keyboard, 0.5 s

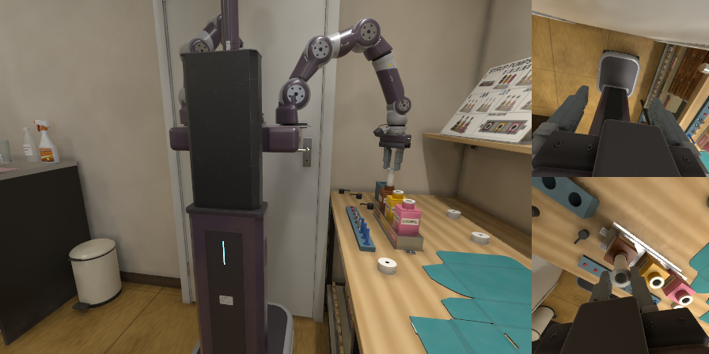R 481 180 924, 0 100 0, 56 0 -83, 31. L -60 94 1189, 0 100 0, 98 0 -19, 94. Base. Camera 394, 0 23 97, 100 1 0

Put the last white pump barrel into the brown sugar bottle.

R> d1 f8 w1 x10
